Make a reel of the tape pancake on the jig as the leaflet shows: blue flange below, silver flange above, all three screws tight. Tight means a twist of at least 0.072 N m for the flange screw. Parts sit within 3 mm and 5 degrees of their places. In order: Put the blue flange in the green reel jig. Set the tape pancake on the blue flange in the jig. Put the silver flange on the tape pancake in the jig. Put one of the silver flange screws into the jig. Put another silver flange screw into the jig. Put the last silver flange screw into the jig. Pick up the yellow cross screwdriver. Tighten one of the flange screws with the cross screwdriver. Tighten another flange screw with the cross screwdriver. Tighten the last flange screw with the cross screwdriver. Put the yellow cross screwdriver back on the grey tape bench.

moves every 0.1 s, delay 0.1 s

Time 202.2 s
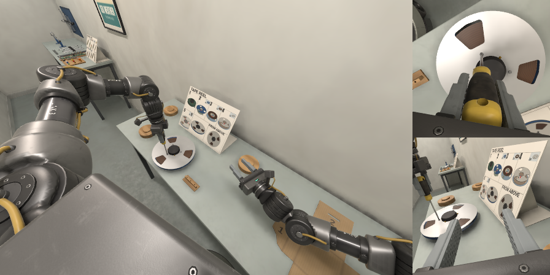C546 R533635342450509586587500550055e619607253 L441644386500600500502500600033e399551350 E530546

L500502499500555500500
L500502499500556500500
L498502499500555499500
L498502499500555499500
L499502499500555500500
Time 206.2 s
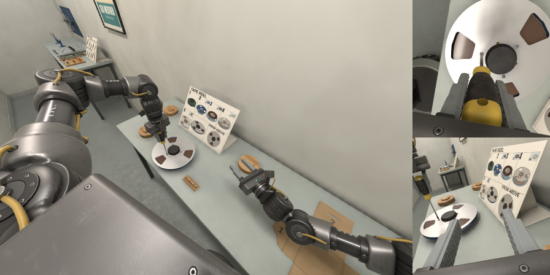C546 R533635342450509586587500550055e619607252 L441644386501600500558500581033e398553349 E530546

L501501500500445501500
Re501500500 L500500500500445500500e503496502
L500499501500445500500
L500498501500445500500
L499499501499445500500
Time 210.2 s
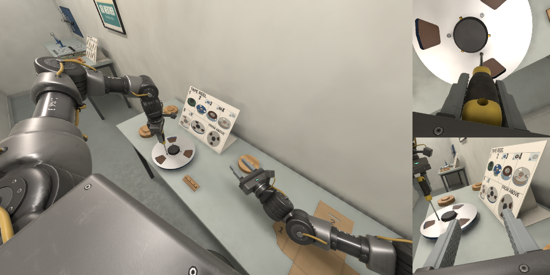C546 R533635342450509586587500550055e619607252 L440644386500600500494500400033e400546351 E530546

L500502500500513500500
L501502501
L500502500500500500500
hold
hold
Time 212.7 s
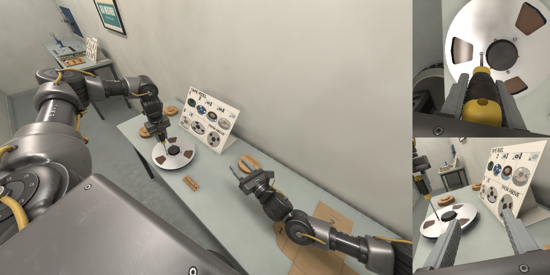C546 R533636342450509586587500550055e618608252 L441644385501600500573500568033e398553349 E530546

Re501500500 L501499501500446500500e502499501
Re502500500 L500499502499445500500e504494502
L501499502499445500500
L500499501500445500500
L499500500500445500500
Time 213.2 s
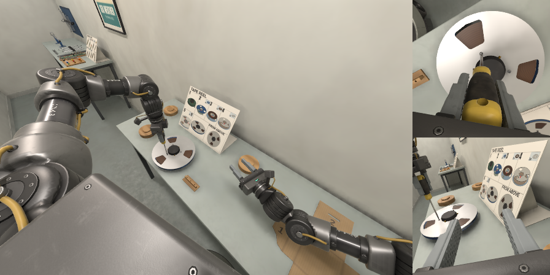C546 R533635342450509586587500550055e619607252 L442643386501600500482500598033e399553350 E530546

L499500501500445500500e500498500
L499500500500446500500
Re500500501 L500499500500449500500e501497501
L500500499500467500500
L501500500500487500500
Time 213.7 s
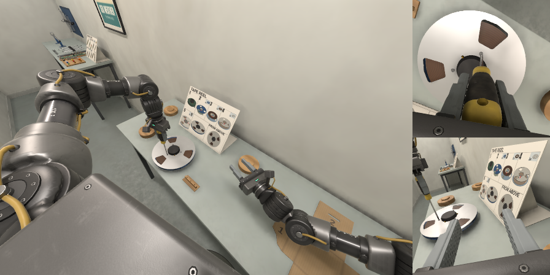C546 R533635342450509586587500550055e619607252 L441644386500600500409500541033e398553349 E530546

L500501500
L500502500
L500503499
L500502499
L500501500
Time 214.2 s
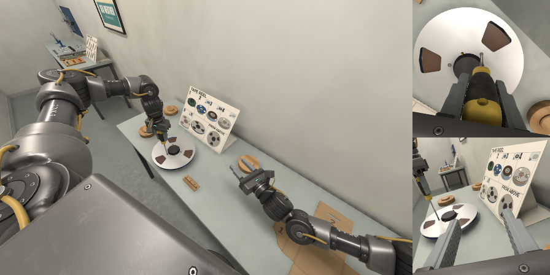C546 R533635342450509586587500550055e619607252 L441644386500600500405500530033e399553350 E530546

L500502501499504500500
L500502499500522500500
L501502499500542500500
L501502499500553500500
L501502500499555500500e502495502
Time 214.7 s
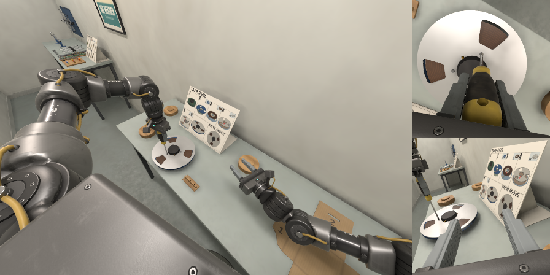C546 R533635342450509586587500550055e619607253 L441644386500600500418500557033e399553350 E530546

L501502498500556500500
L501502498500556500500
L499502499500556499500e500495500
Re498499498 L499502500499556499500
L500502498500555500500
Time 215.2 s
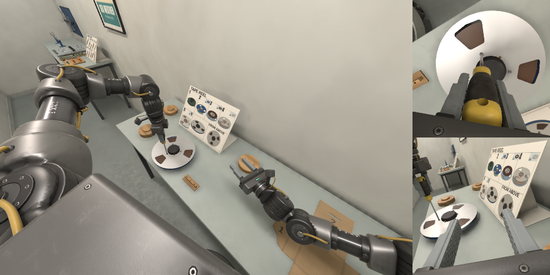C546 R533635342450509586587500550055e619607253 L442644386500600500503500600033e399551350 E530546

L499502499500555500500
L499502499500555500500
L499502499500555500500
L499502499500555500500e500495500
L499502499500555500500
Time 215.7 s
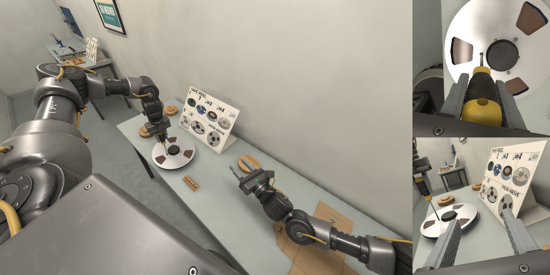C546 R533635342450509586587500550055e619608252 L441645385500600500585500553033e399550350 E530546

L499501500500556500500
L498501500500555500500
L499502502499555500500
L499502500500554500500
L499502501500556500500
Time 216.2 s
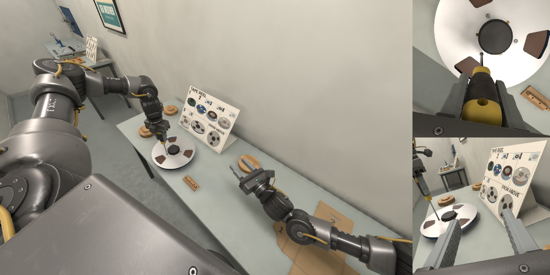C546 R533635342450509586587500550055e619607252 L441644386500600500591500458033e400547350 E530546

L498502501500556499500
L499502501500555500500
L500502501500554500500e499504500
L500502501500555500500
L500502501500552500500
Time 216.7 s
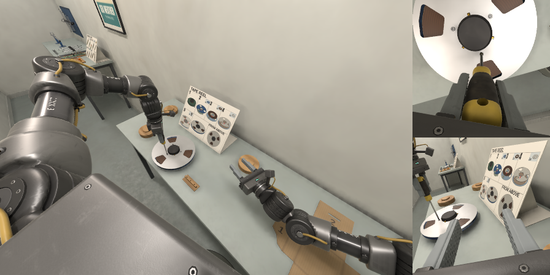C546 R533635342450509586587500550055e619607253 L440644386500600500516500401033e400546350 E530546

L501502500500533500500
hold
L500502501499503500500
hold
hold
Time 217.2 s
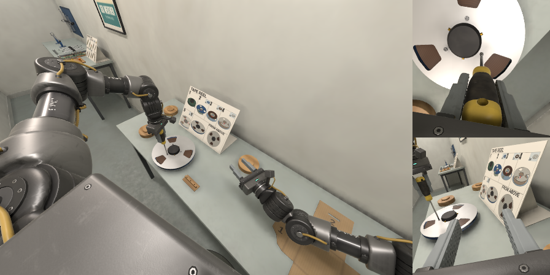C546 R533635342450509586587500550055e619607252 L440644386500600500466500406033e400547351 E530546

L500500500
L500498500
L500496500
L500496500500496500500
L500497499500478500500
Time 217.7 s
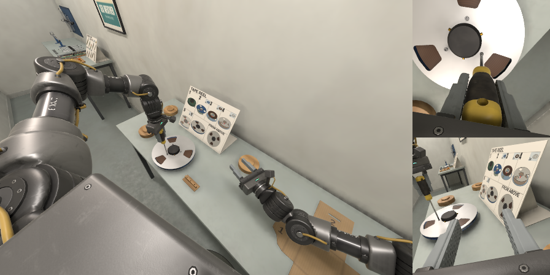C546 R533635342450509586587500550055e619607252 L441644386500600500466500406033e400546350 E530546

L500499498500458500500
L500500499500447500500
L500500499500446500500
L500499499500445500500
L500499498500444500500
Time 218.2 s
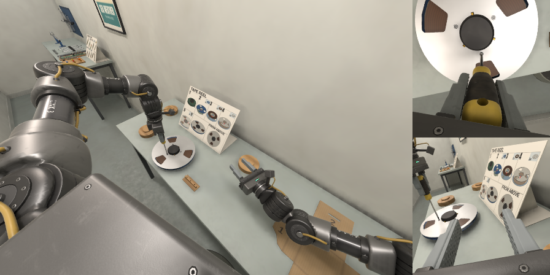C546 R533635342450509586587500550055e619607252 L440643386500600500543499410033e399549350 E530546

L500499498500444500500e499502499
Re500500500 L501499499500445500500
Re500502501 L501500499500446500500e501502501
L502501498500446501500
L503498500500445500500
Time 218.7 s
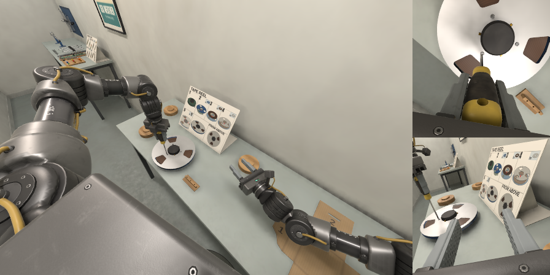C546 R533635342450509586587500550055e619608252 L440643385500600500599500486033e398551349 E530546

L502500499500445500500
L501500500500445500500
L501499500500445500500
L501500501499445500500e502501501
L501500501499445500500e503496501
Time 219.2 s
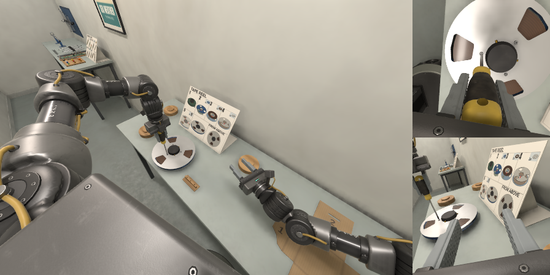C546 R533635342450509586587500550055e619607252 L442643385500600500566499575033e398553349 E530546

L501499501500445500500
Re500500500 L500499501500445500500e501499500
L499500500500445500500
L500500501500444500500
Re500500500 L499500500500445500500e501498501
